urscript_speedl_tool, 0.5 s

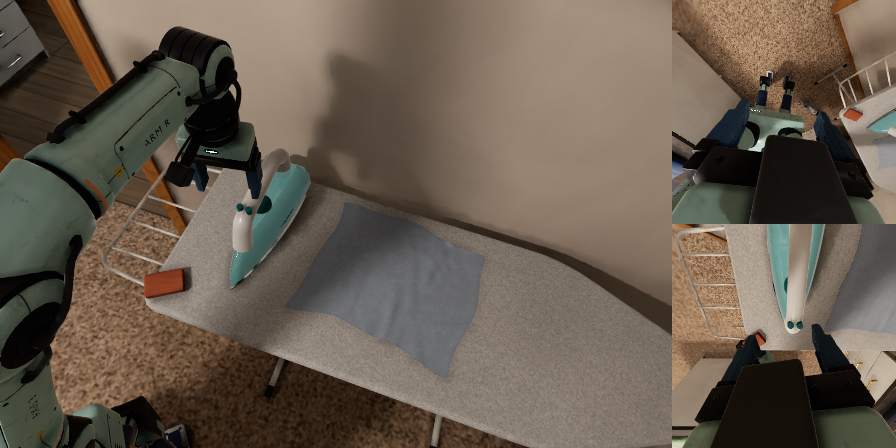R -134 517 372, -1 100 0, 99 1 -12, 76. L -630 412 243, 0 100 0, 89 0 45, 94. Camera 1596, 6 86 51, 100 -7 0

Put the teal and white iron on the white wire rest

speedl(in_tool([0.002, 0.018, 0.006, 0.00, -0.01, 0.06]), a=5) # right
rq_move(49) # right
speedl(in_tool([0.000, 0.000, 0.000, 0.00, 0.00, 0.00]), a=5) # left
rq_move(0) # left
